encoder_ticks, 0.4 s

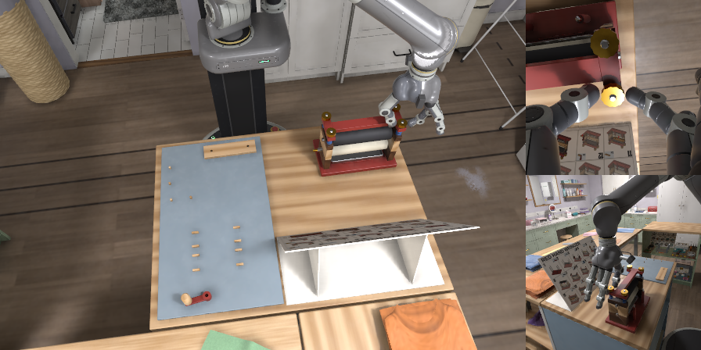R joints -23 38 34 86 -43 74 -39, 483 441 195, 0 0 -100, 18 98 0, 30, tips 0 -28 175, 30 99 175, 0 25 178, -30 96 176. Torso joints 807. Base. Camera 1158 -5 1055, -54 4 -84, 13 99 -4
1785,2481,2433,3023,1555,2891,1606,30,0,-28,175,30,99,175,0,25,178,-30,96,176,807,0,0,2048

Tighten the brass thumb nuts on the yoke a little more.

1785,2481,2433,3024,1556,2891,1606,34,0,-30,175,30,122,160,0,27,178,-30,122,160,807,0,0,2048
